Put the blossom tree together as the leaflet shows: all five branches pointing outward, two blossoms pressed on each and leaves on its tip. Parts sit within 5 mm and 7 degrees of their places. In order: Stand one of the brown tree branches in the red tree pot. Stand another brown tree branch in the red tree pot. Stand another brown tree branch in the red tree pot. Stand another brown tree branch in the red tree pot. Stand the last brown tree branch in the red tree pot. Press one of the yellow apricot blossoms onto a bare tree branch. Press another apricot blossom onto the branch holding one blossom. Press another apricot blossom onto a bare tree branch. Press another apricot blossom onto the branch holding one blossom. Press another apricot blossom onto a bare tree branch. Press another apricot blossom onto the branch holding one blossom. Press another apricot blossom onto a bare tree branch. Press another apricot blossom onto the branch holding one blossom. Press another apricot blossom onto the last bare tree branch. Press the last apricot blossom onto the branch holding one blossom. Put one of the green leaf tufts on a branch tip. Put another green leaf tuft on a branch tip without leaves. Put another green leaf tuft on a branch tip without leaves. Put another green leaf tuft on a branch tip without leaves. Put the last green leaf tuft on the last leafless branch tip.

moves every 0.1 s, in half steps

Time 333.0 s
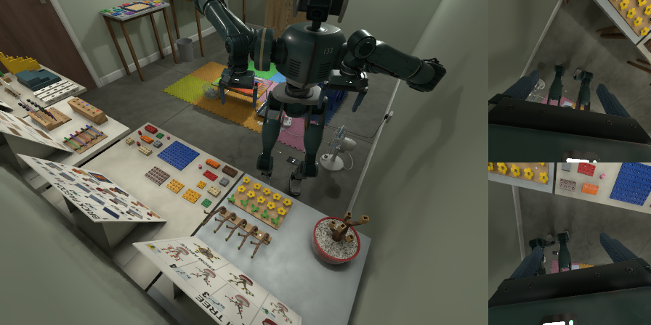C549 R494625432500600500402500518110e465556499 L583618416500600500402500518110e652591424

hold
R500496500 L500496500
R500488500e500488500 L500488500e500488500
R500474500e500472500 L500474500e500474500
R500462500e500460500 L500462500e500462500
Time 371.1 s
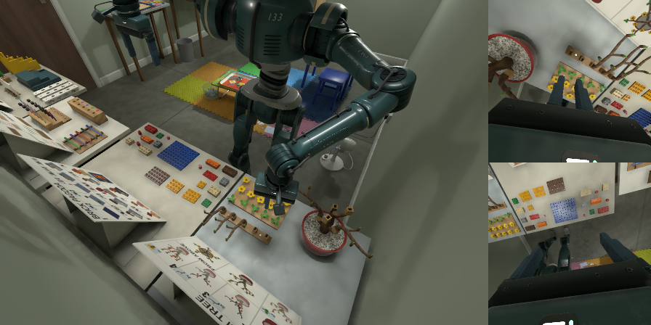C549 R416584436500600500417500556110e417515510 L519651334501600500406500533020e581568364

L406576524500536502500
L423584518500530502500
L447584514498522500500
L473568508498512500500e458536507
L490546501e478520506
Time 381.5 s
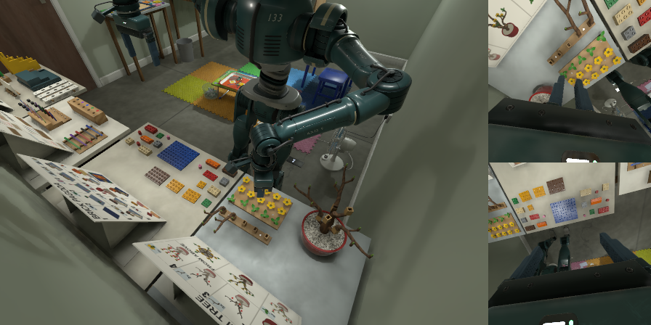C549 R416584436500600500417500556110e417515510 L511644342500600500492500600020e580569364

L440548505500428500500
L440554505500428502500
L440566507500428502500e434532501
L444578507500428500500
L456584504498440500500
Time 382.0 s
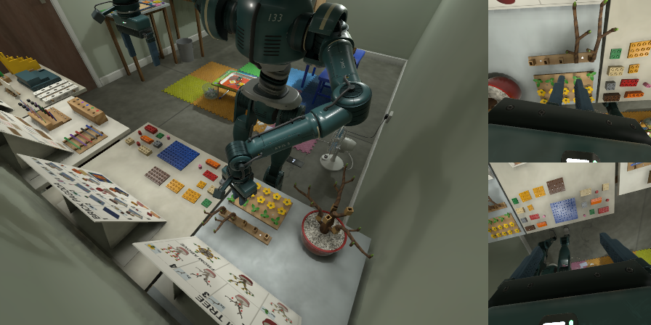C549 R416584436500600500417500556110e417515510 L495660345501600500432500573020e562578364

L472584502498454500500
L488562501500472502500
L496538500500488502500
L500516500
hold
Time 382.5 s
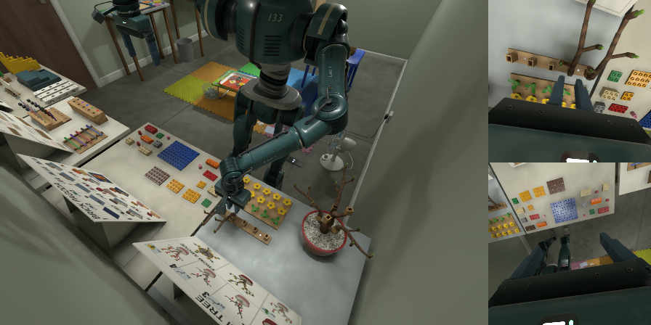C549 R416584436500600500417500556110e417515510 L491674345500600500417500556020e555587367

hold
L500500498
hold
hold
L500502502
L498514502
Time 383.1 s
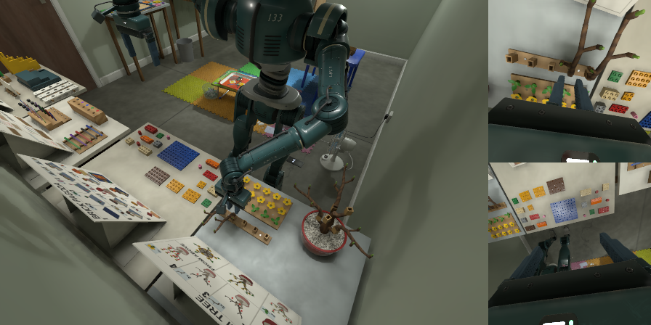C549 R416584436500600500417500556110e417515510 L491674345500600500417500556020e555587367

L496528502500498498500
L496540502
L498546502
L500540500
L500530500
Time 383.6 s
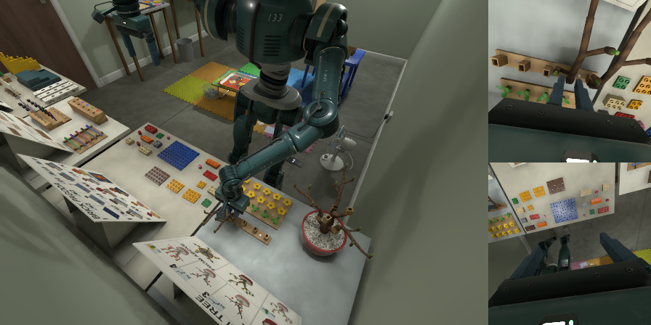C549 R416584436500600500417500556110e417515510 L491684346501600500417501555020e551593369

L500516500
L500506500
hold
hold
L500500500500500500486
hold
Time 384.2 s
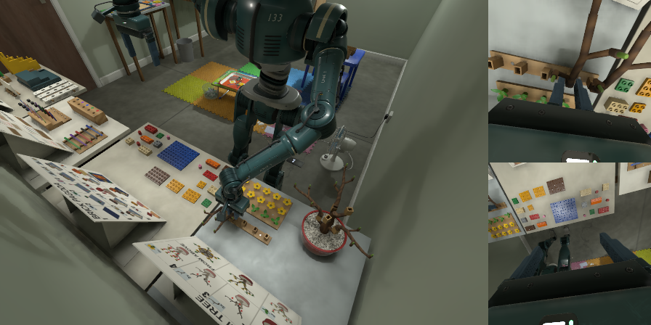C549 R416584436500600500417500556110e417515510 L491686346501600500417501555014e551594370

hold
hold
L500498500
L500484500
L500466500
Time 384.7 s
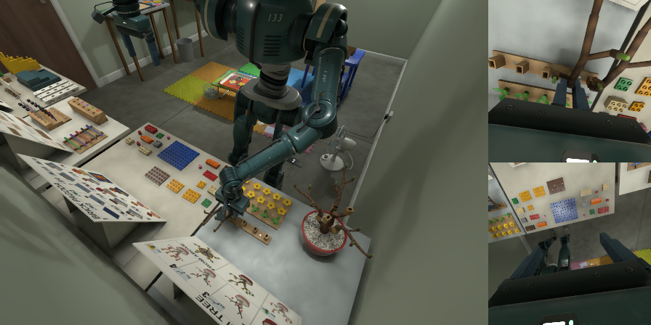C549 R416584436500600500417500556110e417515510 L491684345501600500417501555011e551594370

L500444500
L504428500500502500500
L523416492500504500500e540446479
L545414486500508500500
L565412481502512500500
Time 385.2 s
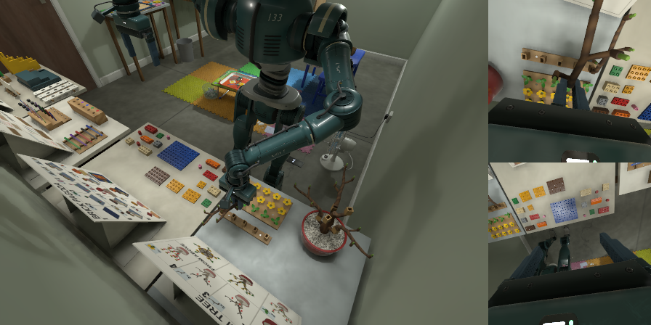C549 R416584436500600500417500556110e417515510 L497664344500600499419501559011e561582365

L578414478502518500500
L590422475502520500500
L598434472500522498500
L606446469500522498500e587466513
L610456467500522500500e588474521
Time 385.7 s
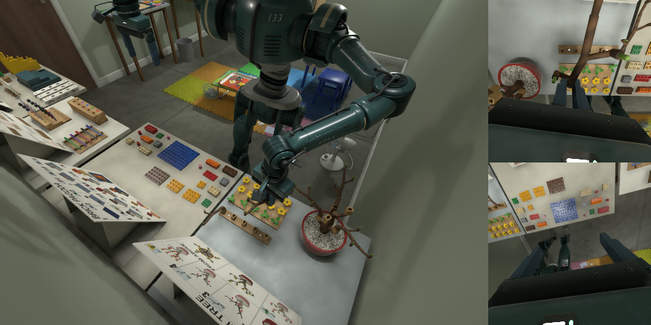C549 R416584436500600500417500556110e417515510 L522645335500600499432501573011e585571365

L614466467502522500500e586482527
L616474466502522500500e579486530
L616478468500520498500e575488534
L614478469500516498500
L598484472500512500500
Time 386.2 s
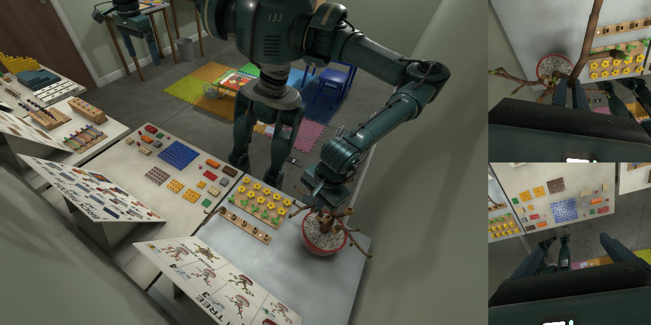C549 R416584436500600500417500556110e417515510 L552638326500600500446500584011e607568373

L578490478500508500500
L549500486
L523508492500502498500
hold
hold
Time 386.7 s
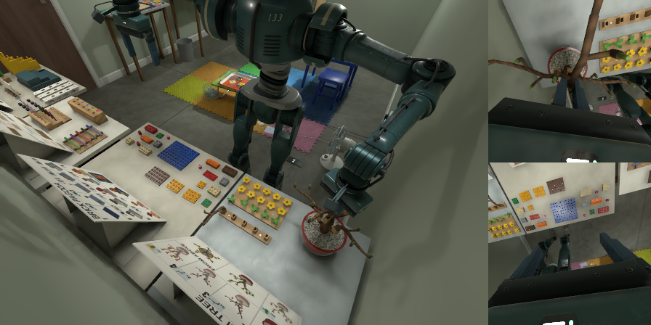C549 R416584436500600500417500556110e417515510 L561639323501600500448500586011e612568376

hold
L500502500
L500506500
L500510500500498500500
L500512500
L500514500
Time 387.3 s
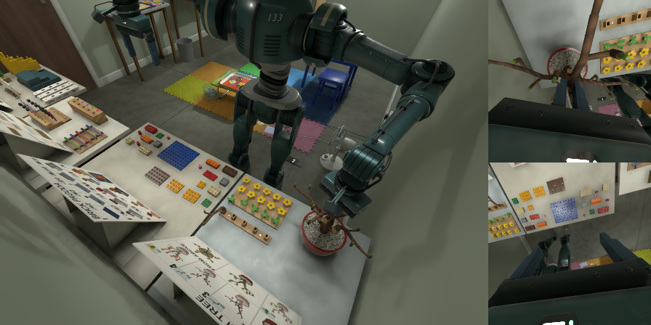C549 R416584436500600500417500556110e417515510 L561641323501600500447500585011e612569376

L500518500
L500524500
L500526500
L500522500
L500512500
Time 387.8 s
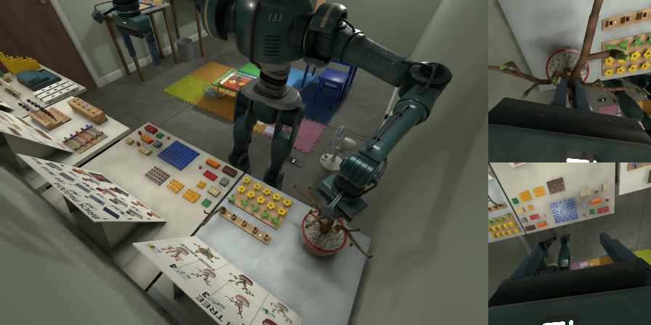C549 R416584436500600500417500556110e417515510 L561646323500600500447500585011e611570375

L500508500
L500508500500500500500
hold
L500502498
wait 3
L500500500
hold
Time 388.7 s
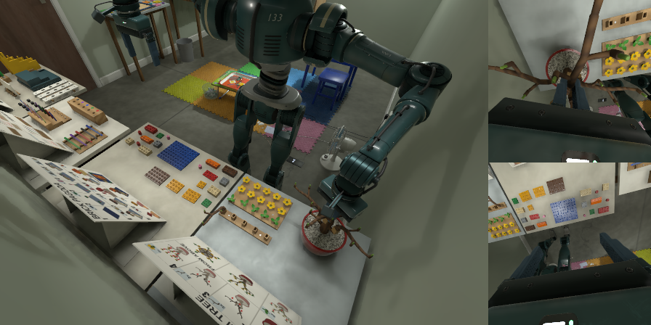C549 R416584436500600500417500556110e417515510 L561646323500600500448500585011e611570375

hold
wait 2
L500500500500500500514
L500500500500500500509
hold
hold
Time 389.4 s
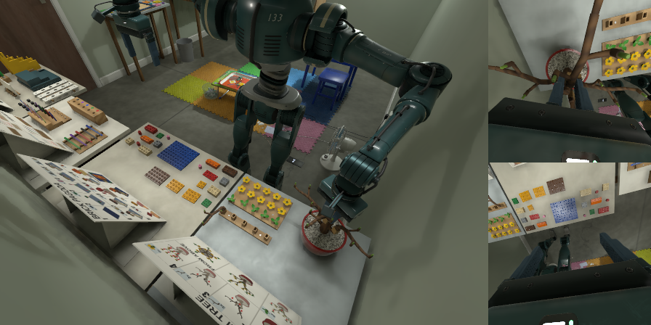C549 R416584436500600500417500556110e417515510 L561646323500600500447500585020e611570375

L500494500
L500480500
L498462500
L498446500
L488448505
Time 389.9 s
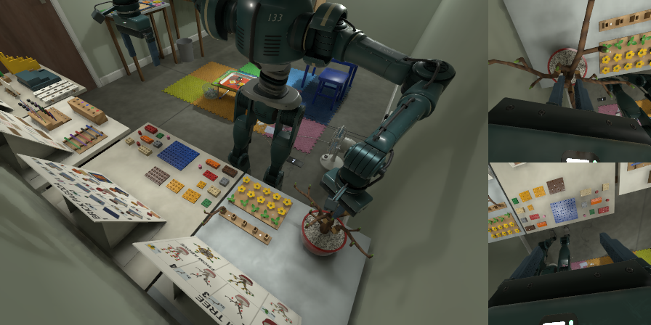C549 R416584436500600500417500556110e417515510 L561637323500600500447501585020e612569376

L467464515500498500500
L436482523500496500500
L406494530500492500500
L387504535500488500500e439498463
L381514538500484500500e431498464
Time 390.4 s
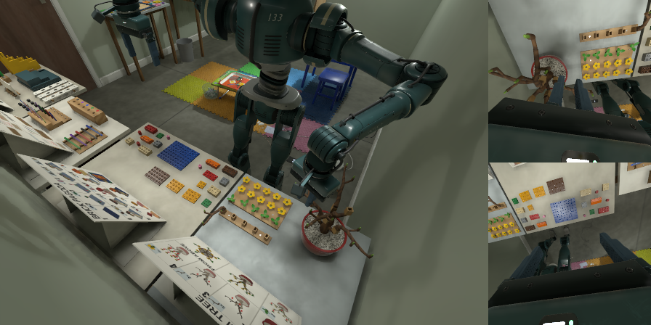C549 R416584436500600500417500556110e417515510 L539634331500600499442501581020e604568371

L381524540500482500500e421502464
L385534540500480500500
L387542537500478502500
L390550535500478502500
L394556533500480502500
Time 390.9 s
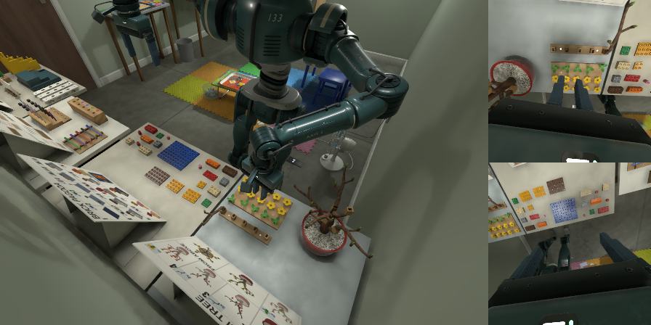C549 R416584436500600500417500556110e417515510 L509645342501600500427501569020e581571364

L394562533500480500500e403530494
L398568532500480500500e398534500
L404574530500484502500e404544510
L420580525500488502500e415550517
L435582517498490500500e422548522
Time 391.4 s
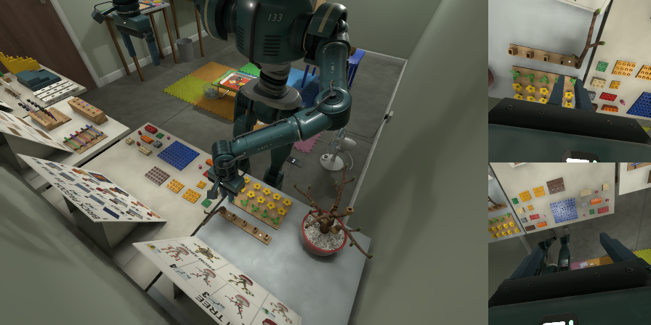C549 R416584436500600500417500556110e417515510 L485664350500600500418500557020e555582366

L459572511498494500500e445540521
L482550505
L498528500
hold
hold
